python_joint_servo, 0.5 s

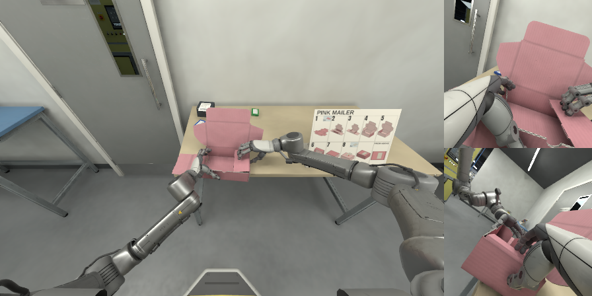R joints 47 51 -70 76 -26 46 77, 619 -121 72, 5 51 -86, 7 85 52, 53, tips 13 16 134, 25 85 136, 7 86 135, -11 86 131. L joints 9 20 -41 109 -16 -38 99, 602 34 58, 38 -74 -55, -92 -35 -17, 104, tips 7 24 127, 27 -128 123, 14 -130 122, -13 -131 121. Torso joints 816. Base. Head 0 45. Camera 133 -2 638, 71 0 -71, 0 -100 0
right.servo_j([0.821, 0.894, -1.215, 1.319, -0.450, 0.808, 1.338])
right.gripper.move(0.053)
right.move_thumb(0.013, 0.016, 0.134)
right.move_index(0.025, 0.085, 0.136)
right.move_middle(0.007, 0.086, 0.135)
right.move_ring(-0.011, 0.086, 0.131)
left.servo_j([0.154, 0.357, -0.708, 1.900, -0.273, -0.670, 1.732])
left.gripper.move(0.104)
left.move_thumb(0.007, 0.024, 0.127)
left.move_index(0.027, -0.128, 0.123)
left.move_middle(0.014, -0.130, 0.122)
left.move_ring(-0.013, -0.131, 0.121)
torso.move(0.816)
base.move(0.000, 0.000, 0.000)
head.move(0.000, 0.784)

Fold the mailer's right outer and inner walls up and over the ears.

right.servo_j([0.906, 0.935, -1.335, 1.395, -0.561, 0.668, 1.504])
right.gripper.move(0.048)
right.move_thumb(0.013, 0.021, 0.133)
right.move_index(0.024, 0.083, 0.135)
right.move_middle(0.007, 0.085, 0.135)
right.move_ring(-0.011, 0.080, 0.131)
left.servo_j([0.164, 0.367, -0.712, 1.892, -0.228, -0.675, 1.740])
left.move_thumb(0.006, 0.021, 0.128)
left.move_index(0.025, -0.126, 0.125)
left.move_middle(0.006, -0.128, 0.125)
left.move_ring(-0.011, -0.124, 0.124)
